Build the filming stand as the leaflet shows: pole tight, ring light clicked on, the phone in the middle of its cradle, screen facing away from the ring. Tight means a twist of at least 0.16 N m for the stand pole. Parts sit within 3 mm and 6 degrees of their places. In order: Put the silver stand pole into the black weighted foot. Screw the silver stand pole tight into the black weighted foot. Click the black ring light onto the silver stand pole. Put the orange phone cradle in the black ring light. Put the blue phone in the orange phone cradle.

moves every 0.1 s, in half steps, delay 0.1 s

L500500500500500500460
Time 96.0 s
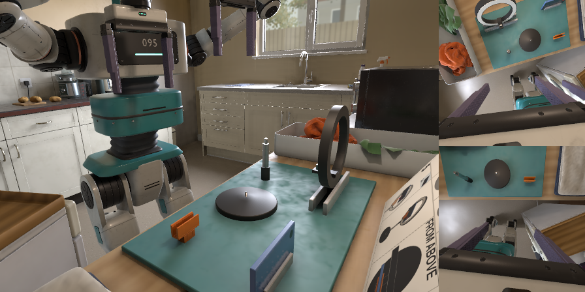C516 R456513414500600501429501429128e414473358 L512493451499600500430500428128e543448516

L501502498500498500460
L502506497500494500460
L506510494500490500500
L510514492500486500500
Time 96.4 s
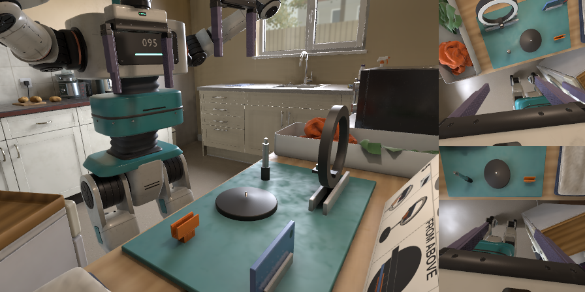C516 R456513414500600501429501429128e414473358 L513494451499600500433500425111e543448516

L514520490500480500460
L517526487500474500460
L520530484500470500500
L519532481500466500500
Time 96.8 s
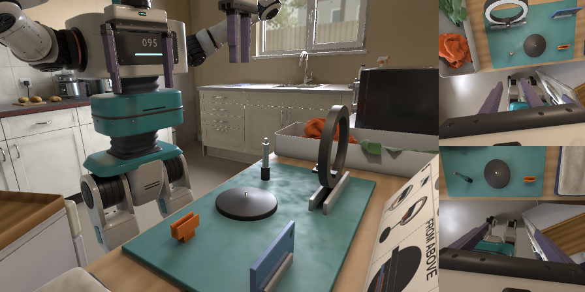C516 R456513414500600501429501429128e414473358 L516500448499600500448500414050e544450515

L520534480498464499500
L520534480498464499500
L521534482500464500500
L521536482500464500500e502504494
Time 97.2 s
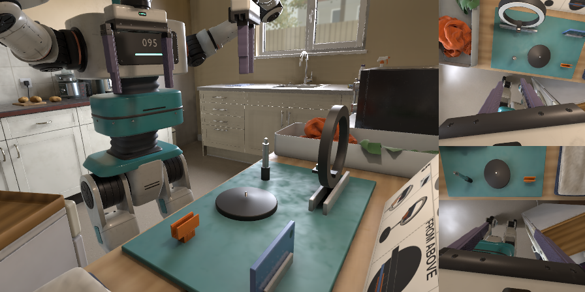C516 R456513414500600501429501429128e414473358 L520507444499600500474500404050e545452513

L523536482500464500500
L522534481498466499500
L521534482498466499500
L520536484500464500500
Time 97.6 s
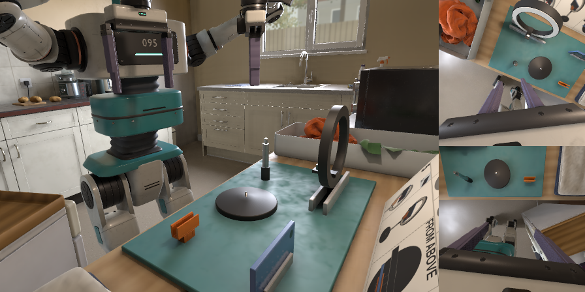C516 R456513414500600501429501429128e414473358 L525515440499600500500500400050e546453511

L520536484500464500500
L518538483500464500500
L517538485498464499500
L514540485498464499500e501506491
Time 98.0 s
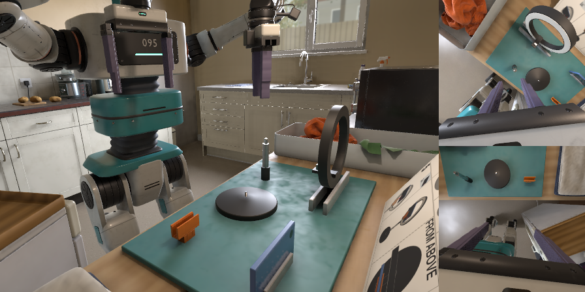C516 R456513414500600501429501429128e414473358 L529523436499600500528500404050e546456509

L512542489500464500500e501506491
L510542492500464500500e503508492
L506542494500464500500
L504544498498464499500
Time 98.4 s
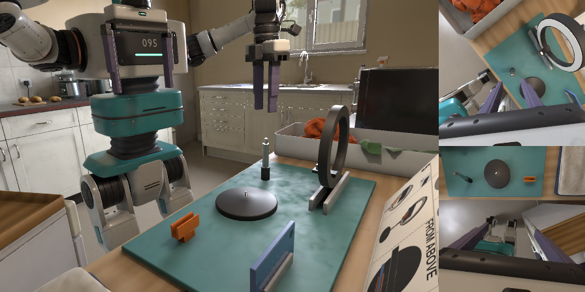C516 R456512414500600501429501429128e414473358 L531532434499600500553500415050e547458507

L503542499498466499500
L500538500500470500500
L500534500500474500500
L500532500500476500500
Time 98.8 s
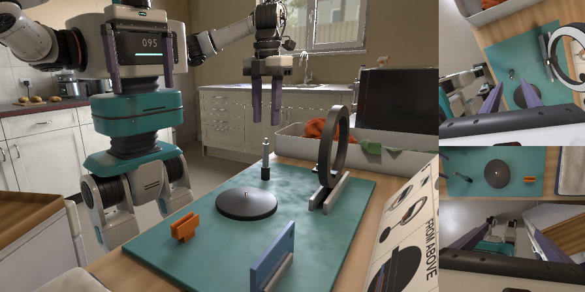C516 R456513414500600501429501429128e414473358 L531541434500600500571500430050e548461506

L499526497500480500500
L498520499500484500500
L500516500498488499500
L500512500498492499500
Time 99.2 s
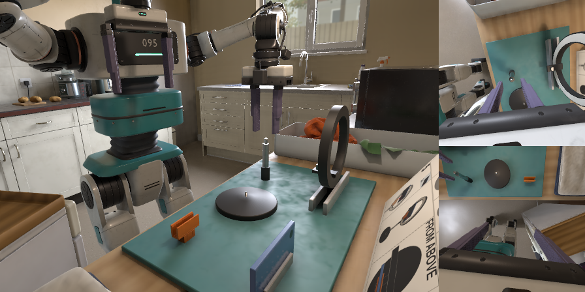C516 R456513414500600501429501429128e414473358 L531546434500600500580500440050e548462505

L500506500500494500500
L500502500
hold
hold
L500510500
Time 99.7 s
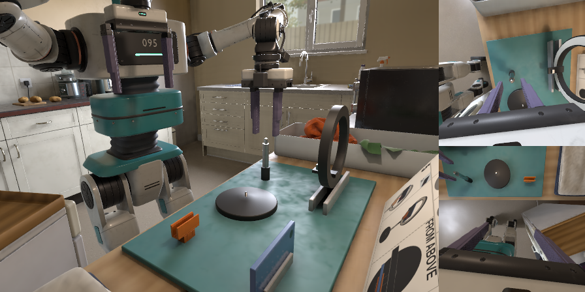C516 R456513414500600501429501429128e414473358 L531547434500600500581500442050e548463505

L500522500
L500536500
L500544500e503514492
L500546500e503514492
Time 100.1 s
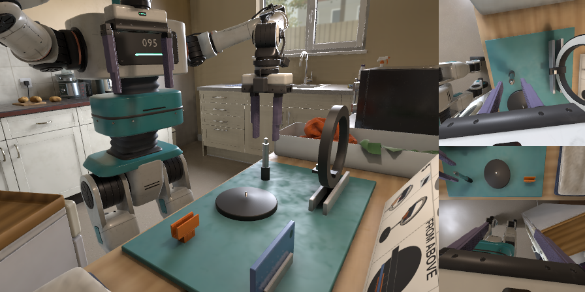C516 R456513414500600501429501429128e414473358 L531553434500600500581500442050e549465503

L500546500e504518490
L502546501e504520493
L502544501e503518492
L502534501
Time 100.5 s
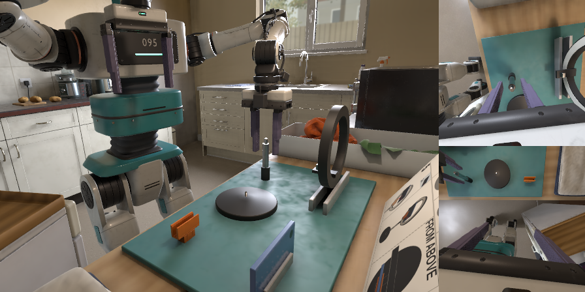C516 R456513414500600501429501429128e414473358 L531563434500600500581500442050e549469501

L500524500
L500512500
hold
hold
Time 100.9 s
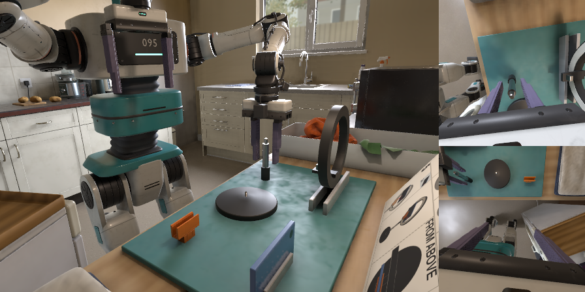C516 R456513414500600501429501429128e414473358 L531567434500600500581500442050e550471501

L500500500500500500460
L500500500500500500460
L500500500500500500460
hold
L500498500500500500460
L500500500500500500480
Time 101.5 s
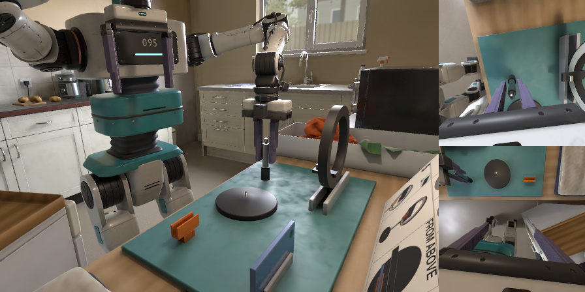C516 R456513414500600501429501429128e414473358 L531567434500600500581500442017e550471501

hold
L500500500
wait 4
L500492500
L500482500
L500470500
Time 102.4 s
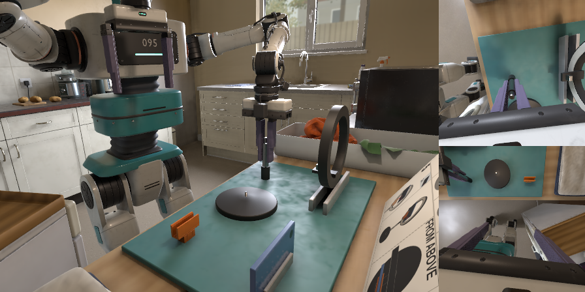C516 R456513414500600501429501429128e414473358 L531565434500600500581500442017e550470501

L500462500
L498452496
L495448490
L487458473500502500500
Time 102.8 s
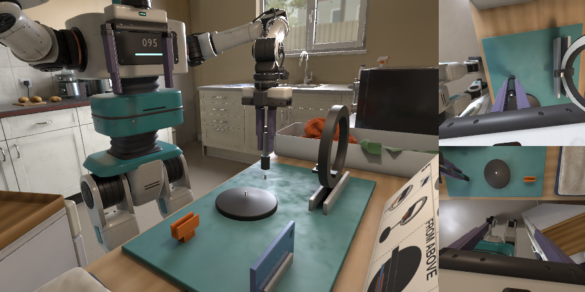C516 R456513414500600501429501429128e414473358 L531556433500600499581499442017e549466502

L479474458e487484461
L474488448500502500500e484490447
L473498445500504500500e481498443
L473502445
